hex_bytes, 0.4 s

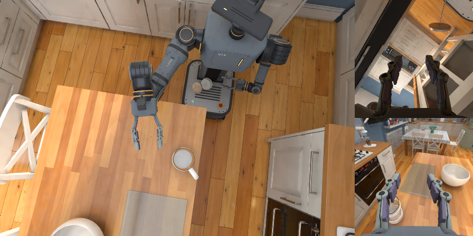R -91 725 45, 9 26 -96, -100 0 -10, 58. L 330 1523 533, -93 24 29, -9 61 -79, 51. Camera 2062, 0 98 18, 100 0 0

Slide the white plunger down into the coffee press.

8057FF7F58008008007398E58AC84D800800800845
